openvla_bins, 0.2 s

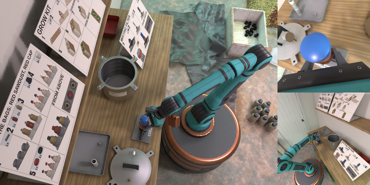R 31 184 1541, -62 50 60, -28 -86 43, 57. Base. Camera 1546, 2 -45 -89

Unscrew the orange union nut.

128 129 131 128 128 128 167 128 128 128
